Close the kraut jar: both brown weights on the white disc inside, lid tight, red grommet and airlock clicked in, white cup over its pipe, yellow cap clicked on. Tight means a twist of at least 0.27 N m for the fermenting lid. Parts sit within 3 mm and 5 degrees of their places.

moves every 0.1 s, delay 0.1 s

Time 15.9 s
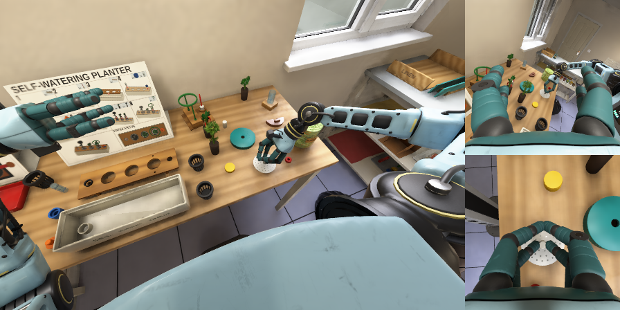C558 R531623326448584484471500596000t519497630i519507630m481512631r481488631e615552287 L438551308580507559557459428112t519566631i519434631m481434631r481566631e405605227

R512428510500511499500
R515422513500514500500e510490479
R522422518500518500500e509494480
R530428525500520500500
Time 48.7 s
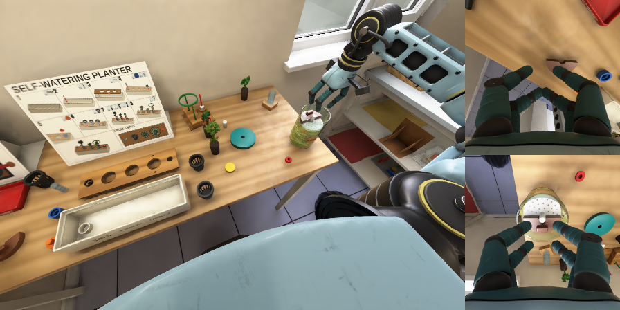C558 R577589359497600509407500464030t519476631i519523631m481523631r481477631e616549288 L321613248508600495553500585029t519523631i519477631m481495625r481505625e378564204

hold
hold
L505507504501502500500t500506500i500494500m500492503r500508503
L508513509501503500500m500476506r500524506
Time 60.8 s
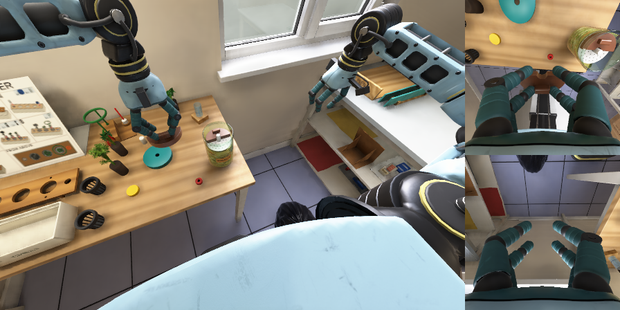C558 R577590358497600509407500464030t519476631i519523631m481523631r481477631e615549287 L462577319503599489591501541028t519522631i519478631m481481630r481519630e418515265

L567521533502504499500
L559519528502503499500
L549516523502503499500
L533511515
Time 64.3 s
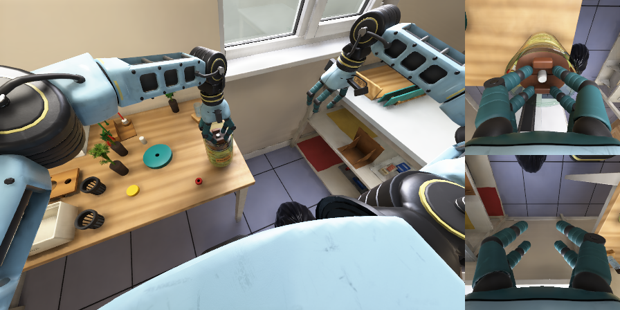C558 R572591357492599507409495458072t519455632i519543632m481543632r481457632e614549288 L489603334504599490593500537028t519522630i519478630m481479630r481521630e441533279

R451518487496474519500i500522500m500522500r500478500
R449519486497470523500t500489499i500513499m500513499r500487499 L499497498
R452518487499468526500 L500491498i500501500
R456517488501468528500 L500481498m500502500r500498500
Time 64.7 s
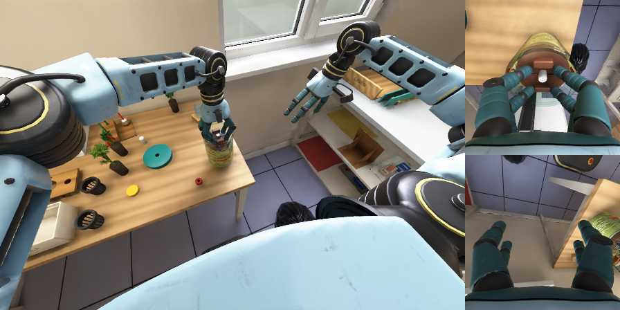C558 R556597353469595497430475433112t519435631i519565631m481565631r481435631e613550290 L489602334504599490593500537030t519523631i519477631m481479630r481521630e442533278

R459516489503468529500 L495471498m500502499r500497499
R461516490505469529500 L485463499501498500500i500499500m500499500r500501500
R462516490508470530500 L467466499501494500500i500499500m500498501r500503501e479478491
R461517490511471531500 L447480499502490500500m500497501
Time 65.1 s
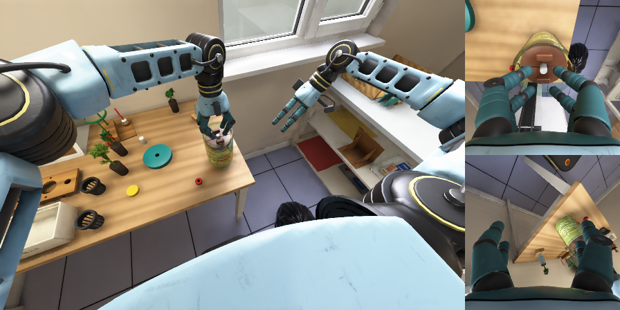C558 R542603350443581484470461413112t519434631i519566631m481566631r481434631e611552292 L485592334504600491592500539030t519523631i519477631m481479630r481520630e438528277

R459519489514473532500 L431493498502485501500r500503501
R456522489516475533500 L422502498502482502500
R453525488518477533500 L420507498502478502500m500499500
R449528487519480533500 L421511498502476502500
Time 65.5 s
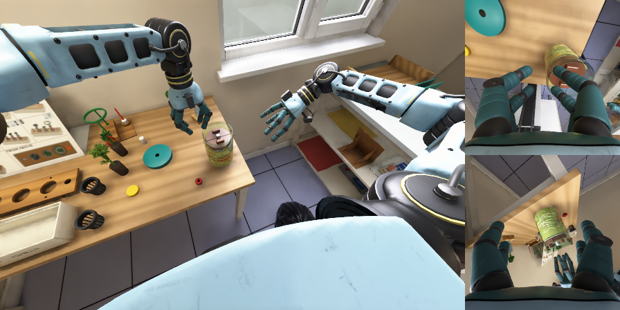C558 R530608347426563476506470405112t519434631i519566631m481566631r481434631e608557297 L465591334504600494585499553030t519523631i519477631m481477631r481523631e422523271

R450530486518484530500 L424519498502475503500
R453528487515489525500 L428530498502476503500e470507487
R464522490511493517500 L436542498502478503500e475514491
R478513494507497510500 L445550498502482503500e477525496
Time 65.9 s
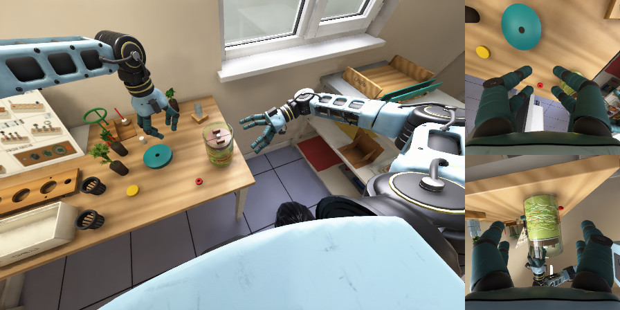C558 R514617343414541470530494405112t519434631i519566631m481566631r481434631e602565302 L441598334503600498567500575030t519523631i519477631m481477631r481523631e410525266

L456551497501486503500e481529499
R497501498 L466547497501489502500e484533502
L477536498501493502500e489527501
L487521498501496501500e493519501
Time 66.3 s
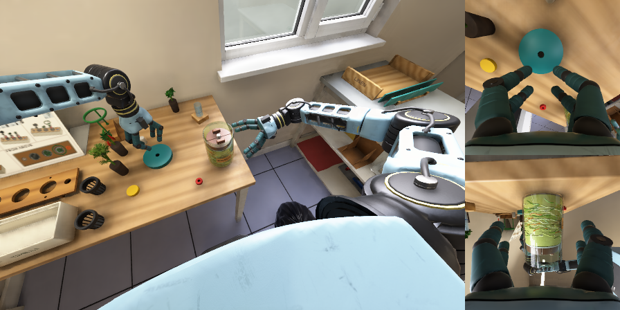C558 R510619342412537470532500405112t519434631i519566631m481566631r481434631e601567303 L426614334501600499553500585030t519523631i519477631m481477631r481523631e404534265

hold
hold
hold
hold
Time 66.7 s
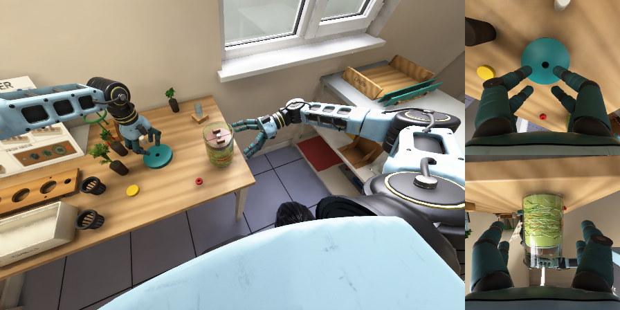C558 R510619342412537471532500405112t519434631i519566631m481566631r481434631e601567303 L424618334500600499552500586030t519523631i519477631m481477631r481523631e403536265

R490501496 L500506500t500512500i500488500m500488500r500512500
R480502493 L500512501t500524500i500476500m500476500r500524500
R469504488e488505510 L501517502t500534500i500466500m500466500r500535500
R462505486 L500518502t500532500i500466500m500466500r500534500
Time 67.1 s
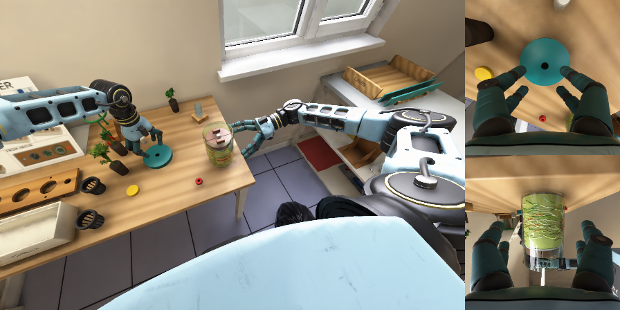C558 R505620341412537470532500405112t519434631i519566631m481566631r481434631e600568304 L424621335500600499552500586071t519545632i519458632m481458632r481542632e404538266

R462505486 L501519501
R466504487 L500519501501500501500t500510499
R475503490 L500519501
R483502493 L500519500
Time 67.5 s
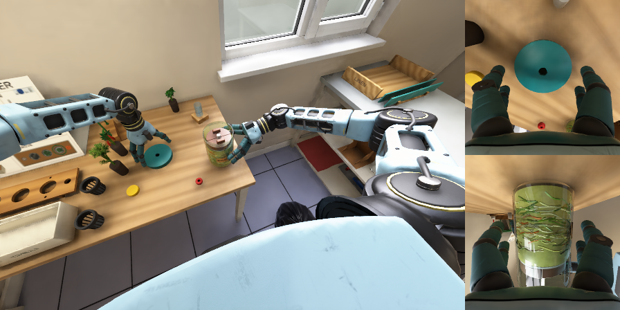C558 R493622336412537470532500405112t519434631i519566631m481566631r481434631e596570307 L424628336500600500552500586112t519566631i519434631m481434631r481566631e405541268

R490501495500500500500 L500519499
L500518499
L500515499
L500511498
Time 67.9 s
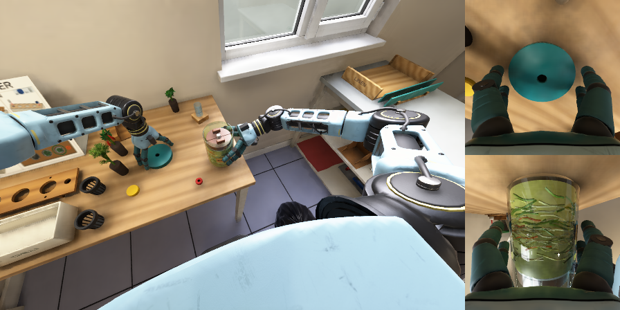C558 R491622336412537470532500405112t519434631i519566631m481566631r481434631e594570308 L424633336499600500552501586112t519566631i519434631m481434631r481566631e406545269

L500506499
hold
hold
hold
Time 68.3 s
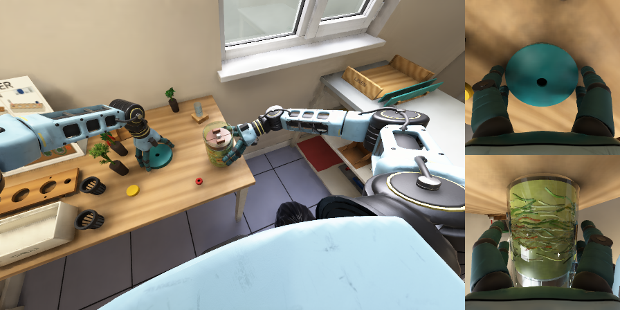C558 R491622336412537470532500405112t519435631i519566631m481566631r481434631e594570308 L424635336499600500552500586112t519566631i519434631m481434631r481566631e406546269

Rt500506500i500494500m500494500r500506500 L500499498500501500500t500494500i500506500m500506500r500494500
R499499499499500499500t500513500i500488500m500488500r500512500 Lt500488500i500512500m500512500r500488500
Rt500512500r500512500 Lt500488500r500488500
Rt500505500i500489500m500498500r500510500 L499500499t500496500m500502500r500490500
R500499499t500504501i500495501m500492502r500506501 Lt500491503i500514504m500515504r500488503
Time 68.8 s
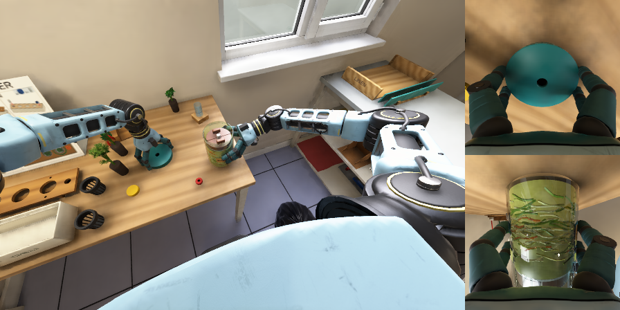C558 R491622336412538470532499405097t519444631i519558631m481560630r481443631e594570308 L425635336499600500552500585103t519559630i519439630m481438630r481558631e406546269

Rt500515502i500478503m500474504r500522503 Lt500481504i500532505m500533505r500472504
Rt500526501i500462501m500457501r500537501 Lt500471502i500546501m500547501r500459501
Rt500529500i500457499m500454499r500543499 Lt500472502r500458500
Rm500455499 Lm500544500
hold
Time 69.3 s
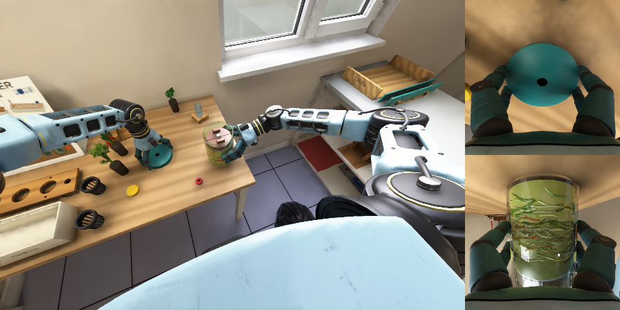C558 R491622336412538470532499405094t519446631i519556631m481558631r481444631e594570308 L424635336499600500552501585100t520558632i519441632m481441632r481557632e406546269

Rm500456499
hold
L500492498501499500500
L500480498501496500500
L500462499500488500500
L499446499500479499500
L500433498500467499500
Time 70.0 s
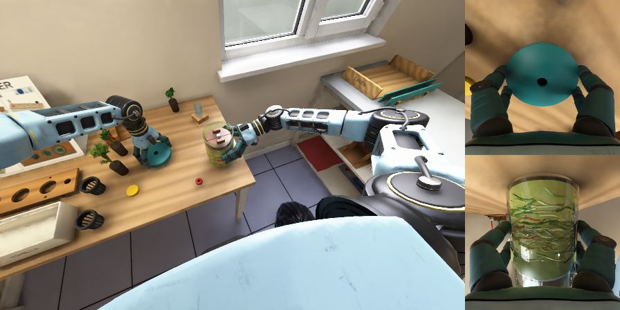C558 R491622336412538470532499405094t519446631i519556631m481558631r481444631e594570308 L424625336499600500543500590100t520558632i519441632m481441632r481557632e405540267

L502424498500456499500e501459490
L509422499499446499500e509458493
L521427500499440499500e517461497
L535440502499437499500e526467503
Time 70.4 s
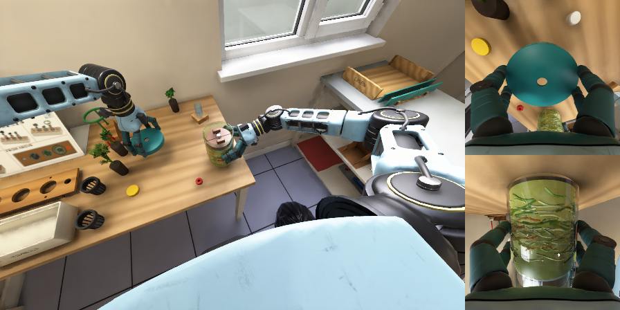C558 R491622336412538470532499405094t519446631i519556631m481558631r481444631e594570308 L426604336500600501498499600100t520558632i519441632m481441632r481557632e406527264

L546455503499436500500
L556470504499435499500
L562482505499435499500
L568490505500435499500
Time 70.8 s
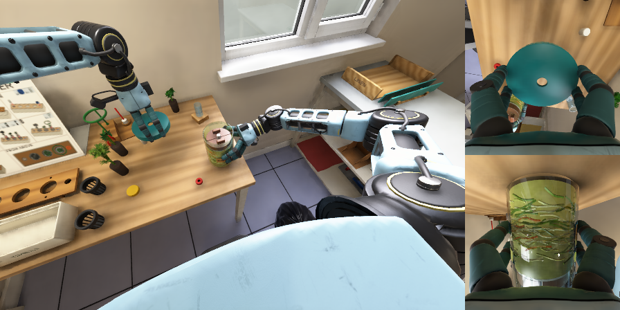C558 R491622336412538470532499405094t519446631i519556631m481558631r481444631e594570308 L441590337500600500431500573100t520558632i519441632m481441632r481557632e417519267

L573495506500435499500
L577498506500439500500e554506518
L578500507500446499500t498472502i501544500m501544500r501458500e553516519
L573503506500456499500i501544500m501544500r501458500e548524518
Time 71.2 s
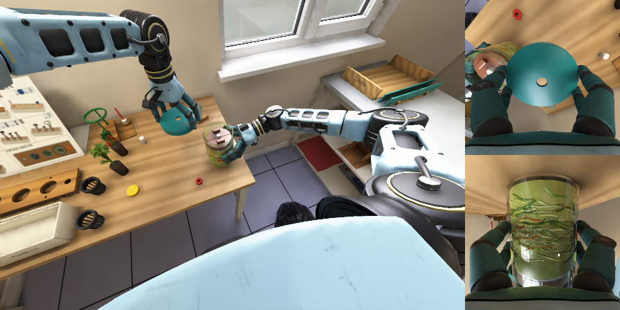C558 R491622336412538470532499405094t519446631i519556631m481558631r481444631e594570308 L468588340500600500400500501100t520558632i519441632m481441632r481557632e434519272

L563504504501466499500i501544500m501544500r501458500e542526516
L546504502501477499500i501544500m501544500r501458500
L527503501501487499500i501544500m501544500r501458500
Li501544500m501544500r501458500
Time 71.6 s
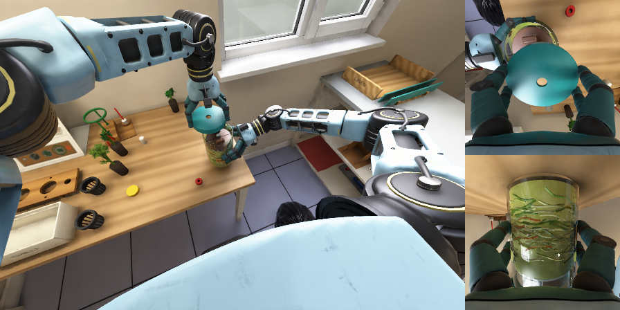C558 R491622336412538470532499405094t519446631i519556631m481558631r481444631e594570308 L485589342500600500404500471100t519558632i519441632m481441632r481557632e446526276

Li502544500m502544500r502458500
Li502544500m502544500r502458500
L499499498i502544500m502544500r502458500
Li502544500m502544500r502459499
Li502544500m502544500r502459499
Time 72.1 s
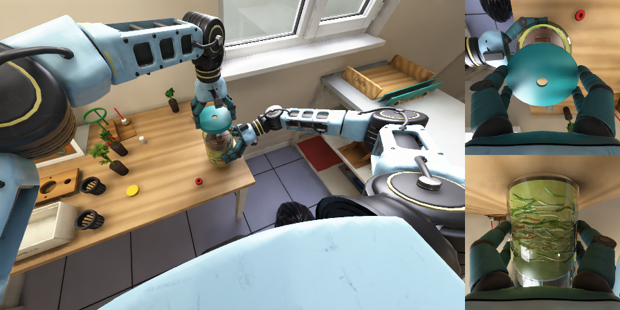C558 R491622336412538470532499405094t519446631i519556631m481558631r481444631e594570308 L486590342500600501405501468100t519558632i519441632m481441632r481557632e447526276

Li502544500m502544500r502459499
L498499498i502544500m502544500r502459500
Li502544500m502544500r502459500
Li502544500m502544500r502459500
Li502544500m502544500r502459500
Li502544500m502544500r502459500
Li502544500m502544500r502459500
L500499497i502544500m502544500r502459500
L502501491i502544500m502544500r502459500
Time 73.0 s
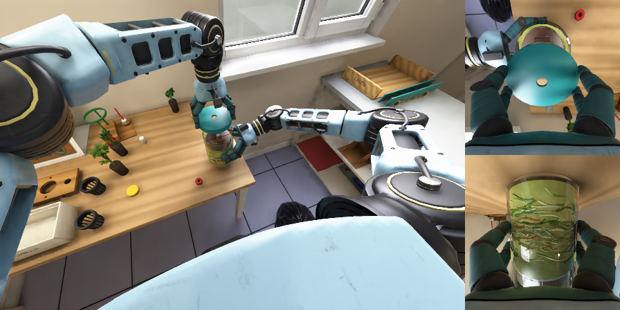C558 R491622336412538470532499405094t519446631i519556631m481558631r481444631e594570308 L486590342500600501405501468100t519558632i519441632m481441632r481557632e446526276

L504502485i502544500m502544500r502459500
L505503481i502544500m502544500r502459500
L505503482500499501500t498472502i502544500m502544500r502459500
L504504484i502544500m502544500r502459500
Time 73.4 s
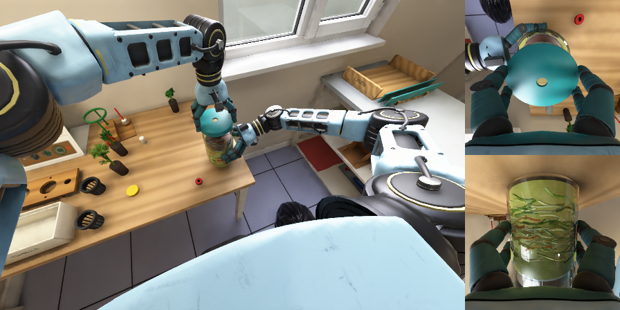C558 R491622336412538470532499405094t519446631i519556631m481558631r481444631e594570308 L488591337500600501405500468100t519558632i519442632m481441632r481557632e444523275

L503504487i502544500m502544500r502459500
L502506491499500500500i502544500m502544500r502459500
L501507495i503544500m503544500r503459500
L500508497i503544500m503544500r503459500
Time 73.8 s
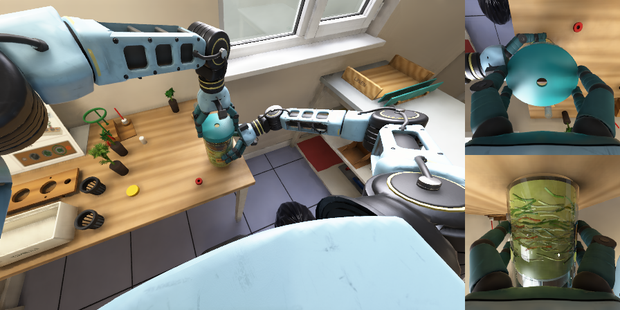C558 R491622336412538470532499405094t519446631i519556631m481558631r481444631e594570308 L489592335499600500405500468100t519558632i519442632m481441632r481557632e443522275

L499509498i503544500m503544500r503459500
L499509498i503544500m503544500r503459500
L499509498i503544500m503544500r503459500
L499507499i503544500m503544500r503459500
